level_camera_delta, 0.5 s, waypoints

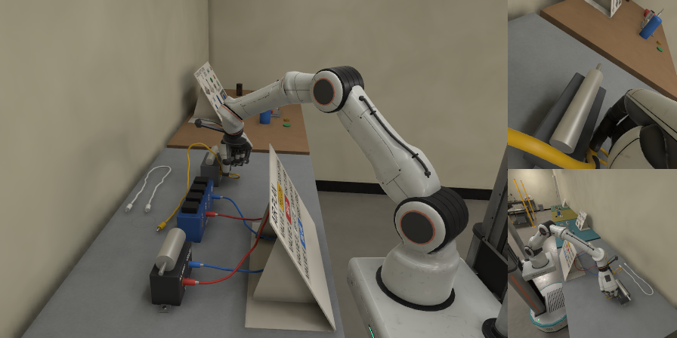R -82 615 1312, -8 99 -13, 12 14 98, 0, tips 23 52 154, 26 79 157, 10 64 89, -14 61 79, -32 59 72. Base. Camera 1509, 1 41 91, 100 -3 0

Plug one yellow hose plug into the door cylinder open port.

R500500499500499499508t499492501i499508500m500499502r500499502l500499502 B500500499
